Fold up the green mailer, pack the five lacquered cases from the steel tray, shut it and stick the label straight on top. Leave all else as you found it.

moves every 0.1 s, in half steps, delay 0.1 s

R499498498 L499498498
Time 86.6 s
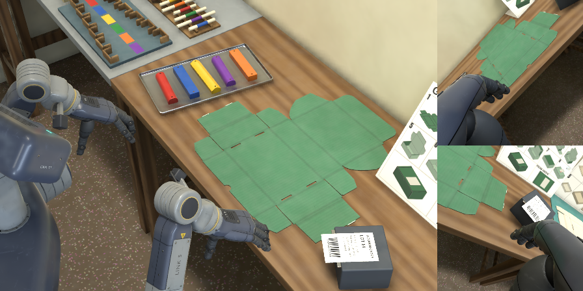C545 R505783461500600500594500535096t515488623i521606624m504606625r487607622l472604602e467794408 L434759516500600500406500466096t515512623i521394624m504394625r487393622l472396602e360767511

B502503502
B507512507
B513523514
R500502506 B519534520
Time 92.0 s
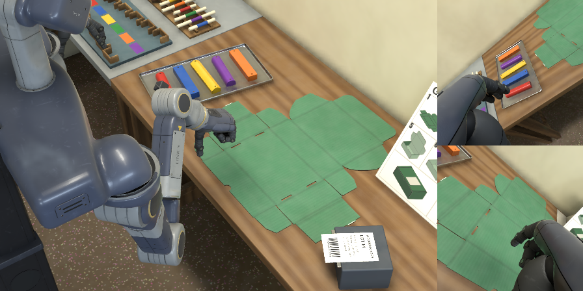C545 R495785539503600503582495557052t515500624i515592624m506543574r490540566l479539559e465787464 L413742579500600499416500446096t515512623i521394624m504394625r487393622l472396602e342749559

R508526448515482485500t500511485i501489488
R509528446515482483500t501512489i501490494
R511530447517484484500t500508496i499501500
R511532445516484486500t501508497i501495498m500500499r500500498l500500499
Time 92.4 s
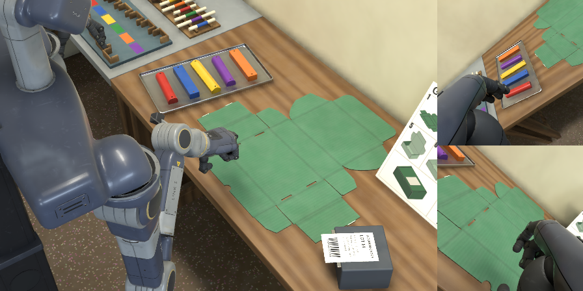C545 R498791529512598514572481566028t516516609i516575608m506543574r490540566l479539559e460791442 L413742579500600500416500446096t515512623i521394624m504394625r487393622l472396602e342749559

R509530444516482486500t501503499i501496499m500501500r500500499l500500501
R509530446517482484500t501502499l500500501
R511530447517482484500m500500501r500500501
R512528451516484486500t500501500
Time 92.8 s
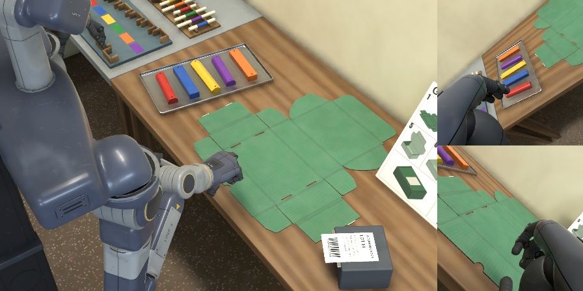C545 R500798519520594528560465572020t517522606i517570607m506544574r490540565l479539560e449787416 L413742579500600499416500446096t515512623i521394624m504394625r487393622l472396602e342749559

R510524457516486488500i500499500
R508520465511488491500t500508498i501491497m500500498r500500498l500501498 L501498498
R505514474508490492500t500500499i500499500m500500499r500499500l501500500
R504508485505494495500t500499500i499502501r500500501
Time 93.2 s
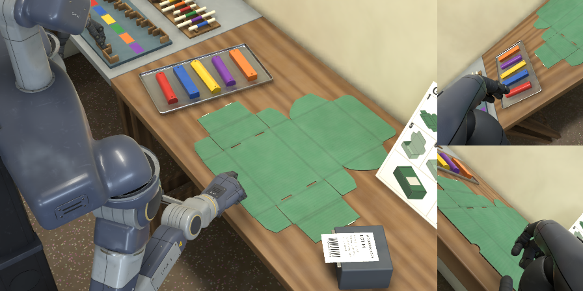C545 R502802510525589539549454574018t517524606i517569607m506544575r490540566l479539560e444778399 L413742579500600500416500446096t515512623i521394624m504394625r487393622l472396602e342749559

R502504492502498499500t500497501m500500501r500500501l500500501
hold
hold
hold
L501500498
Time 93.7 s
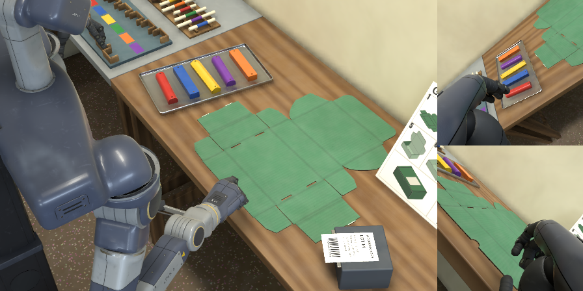C545 R502804508526587543545450574017t517524606i517570608m506544574r490540566l478539560e445776396 L413742579500600500416500446096t515512623i521394624m504394625r487393622l472396602e342749559

L501504498498500499500
L498508499494500498500
L498510499492498498500
L498514499490498497500e499512483
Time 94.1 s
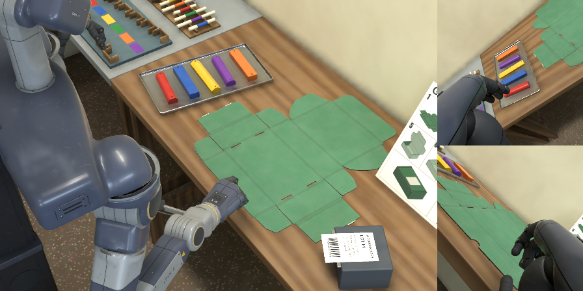C545 R503804508526587543545450574017t517524606i517570608m506544574r490540566l478539560e445776396 L413743579501600497416499446096t515512623i521394624m504394625r487393622l472396602e342750558

L498520499487498496500e498514477
L499524498485498494500e501520475
L501528498483496493500e503524474
L501532496481496493500e506526473
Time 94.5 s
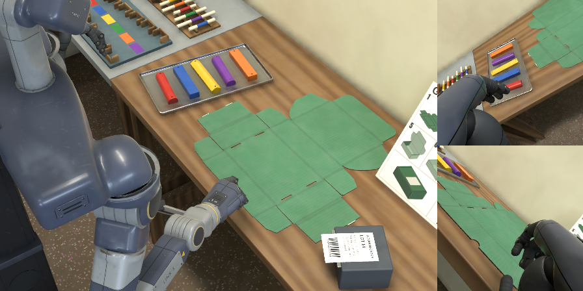C545 R502804508526587543545450574017t517524606i517570608m506544574r490540566l478539560e445776396 L413747579504599488417496445096t515512623i521394624m504394625r487393622l472396602e342754554

L501536496479498492500e509528467
L504540495477498492500e512530466
L508544492476498489500e513532462
L512550489474498489500e515534461
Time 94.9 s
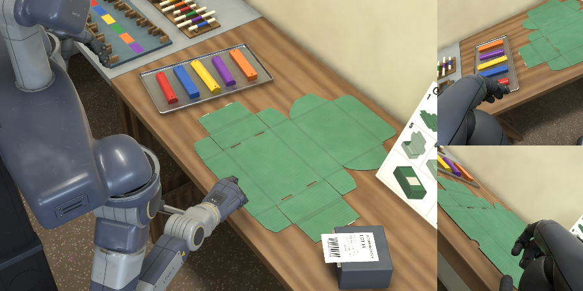C545 R502804508526587543545450574017t517524606i517570608m506544574r490540566l478539560e445775396 L414756578511595470418491444096t515512623i521394624m504394625r487393622l472396602e344760547

L515552485473498486500e520536460
L519552483473498484500e525536457
L526554480473500484500e528536458
L534556476473502484500e532536459
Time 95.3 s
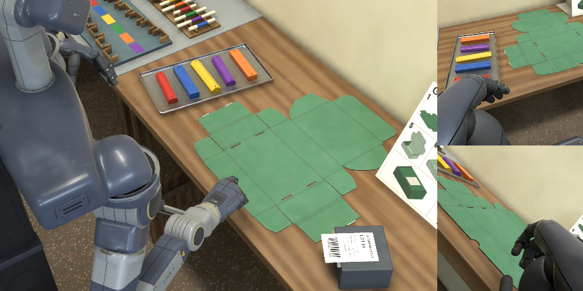C545 R502804508526587543545450574017t517524606i517570608m506544574r490540566l478539560e445776396 L418768574521585451417488445096t515512623i521394624m504394625r487393622l472396602e348768538

L541556472474502482500e539536459
L548554470474502480500e542536460
L555550466476504481500
L565544462477508479500
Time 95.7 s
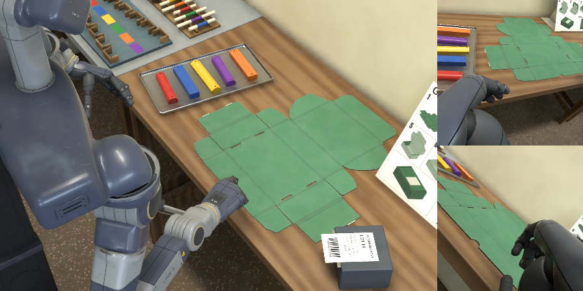C545 R502804508526587543545450574017t517524606i517570608m506544574r490540566l478539560e445776396 L427778568529571436415488449096t515512623i521394624m504394625r487393622l472396602e356776529

L573538460479508478500
L582534459482510476500e561530474
L589524457486512477500e567530477
L594514456488514476500e568528486
